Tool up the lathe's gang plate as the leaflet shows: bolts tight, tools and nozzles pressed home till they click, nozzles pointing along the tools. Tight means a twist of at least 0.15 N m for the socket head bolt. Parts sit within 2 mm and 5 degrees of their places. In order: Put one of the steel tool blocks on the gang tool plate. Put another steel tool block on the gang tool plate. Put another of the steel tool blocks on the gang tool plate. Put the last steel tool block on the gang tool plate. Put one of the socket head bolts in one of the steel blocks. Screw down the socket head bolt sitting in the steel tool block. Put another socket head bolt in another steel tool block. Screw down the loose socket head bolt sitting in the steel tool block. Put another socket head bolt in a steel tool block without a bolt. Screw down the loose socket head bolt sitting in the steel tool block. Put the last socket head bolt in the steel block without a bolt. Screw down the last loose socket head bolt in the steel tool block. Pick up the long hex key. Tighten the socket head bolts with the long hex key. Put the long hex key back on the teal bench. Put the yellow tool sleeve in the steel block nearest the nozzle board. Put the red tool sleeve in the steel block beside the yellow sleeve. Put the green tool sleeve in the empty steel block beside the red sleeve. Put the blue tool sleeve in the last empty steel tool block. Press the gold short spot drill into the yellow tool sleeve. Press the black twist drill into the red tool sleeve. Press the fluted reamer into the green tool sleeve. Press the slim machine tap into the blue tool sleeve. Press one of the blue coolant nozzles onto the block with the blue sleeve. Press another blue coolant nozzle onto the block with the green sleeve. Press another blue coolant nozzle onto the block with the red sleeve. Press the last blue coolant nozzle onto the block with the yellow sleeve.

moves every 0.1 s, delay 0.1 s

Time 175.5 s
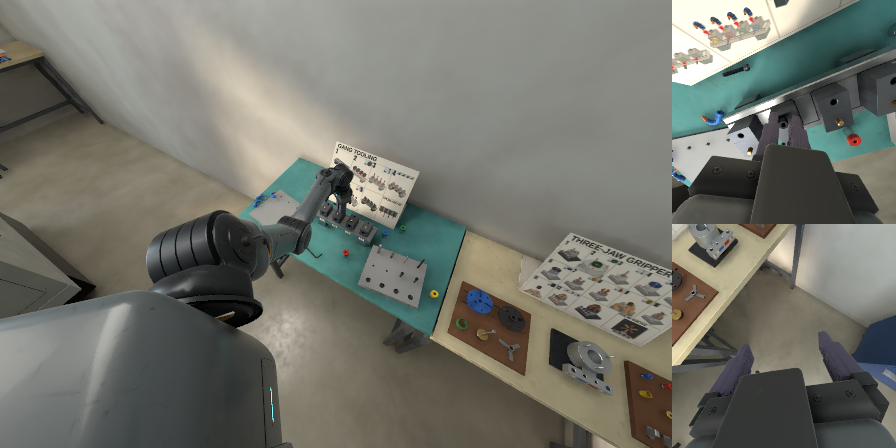C556 R609677182562579504520489403094e492653148 L505708410500600500552500415018e467638333 E576556

L500500500500448500500
L501500500500449500500
L500500500500449500500
L500500500500448501500
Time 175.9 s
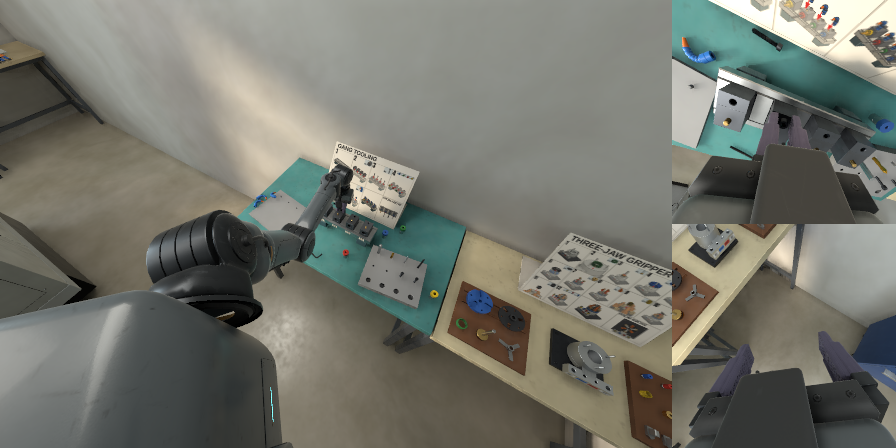C556 R609677182562579504520489403094e492653148 L505708410500600500598500478018e470640328 E576556

L500500500500448501500
L500500500500448500500
L500500500501448500500
L500500500500448501500
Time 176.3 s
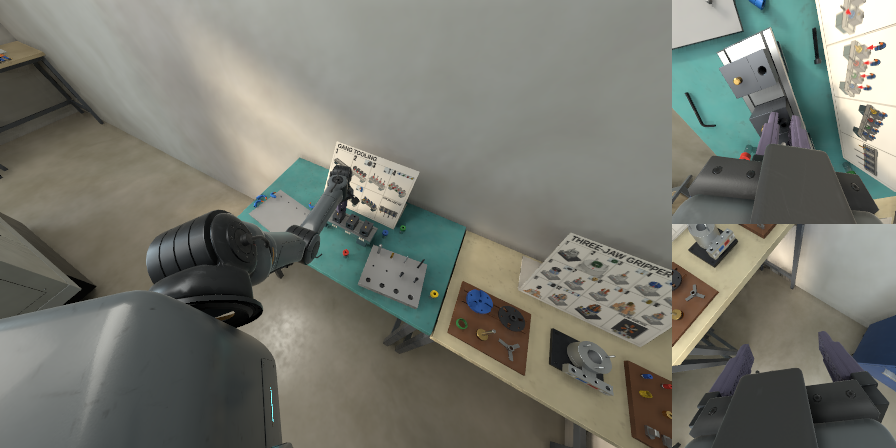C556 R609677182562579504520489403094e492653148 L505708410500600500583500556018e473641327 E576556

L500500500500449500500
L500499501500452500500
L500500500500470501500
L500500500
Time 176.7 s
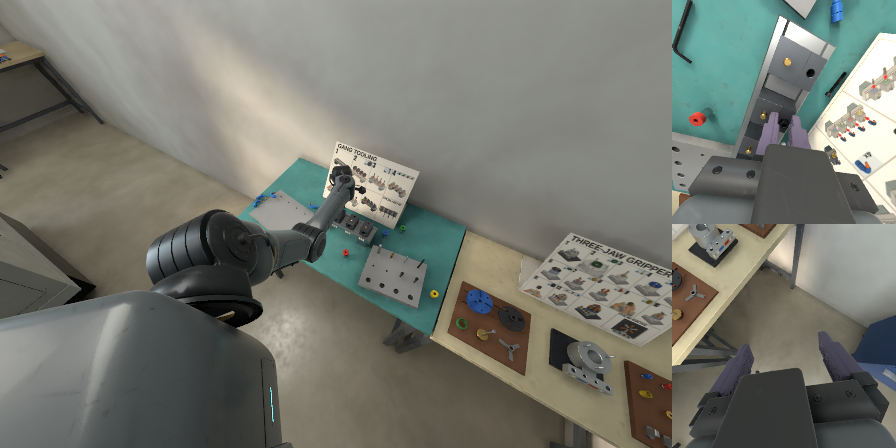C556 R609677182562579504520489403094e492653149 L505708410501600499524500597018e478639327 E576556

hold
hold
L500500500500500500482
hold
hold
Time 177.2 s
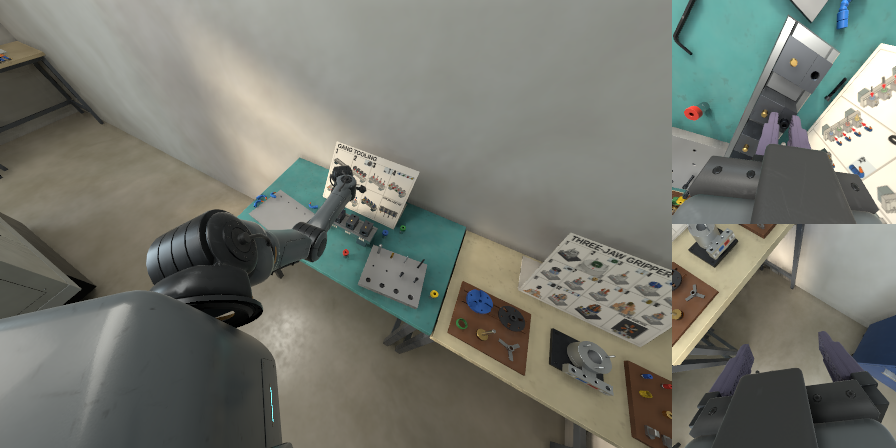C556 R609677182562579504520489403094e492653149 L505708410500600500520500598018e478638328 E576556

hold
hold
hold
L500500499500504500500
